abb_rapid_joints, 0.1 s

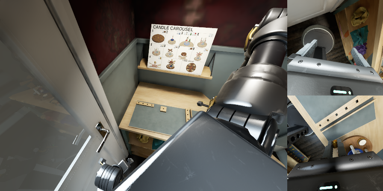R joints -27 116 -63 129 3 -16 -102, 126 -559 144, 0 0 -100, 38 -92 0, 16. L joints -5 5 -55 122 0 -100 60, 253 -19 59, 13 -22 -97, 7 -97 23, 110. Torso joints 902. Base. Head -38 47. Camera 114 -49 748, 54 -42 -73, -62 -79 0
T_ROB_R: MoveAbsJ [-27.4,116.3,-62.9,129.2,2.6,-16.0,-101.7], vmax, fine, tool0;
T_ROB_R: g_MoveTo 15.6;
T_ROB_L: MoveAbsJ [-4.7,5.1,-55.3,121.8,0.3,-100.2,60.1], vmax, fine, tool0;
T_ROB_L: g_MoveTo 110.0;
Set_torso [902.3];
Set_base [0.0,0.0,0.0];
Set_head [-38.1,46.6];

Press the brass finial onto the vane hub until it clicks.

T_ROB_R: MoveAbsJ [-23.0,123.2,-74.4,128.9,9.6,-7.9,-99.4], vmax, fine, tool0;
T_ROB_R: g_MoveTo 0.0;
T_ROB_L: MoveAbsJ [-4.5,5.0,-55.5,121.8,0.3,-100.2,60.4], vmax, fine, tool0;
Set_base [-0.1,-0.1,0.0];
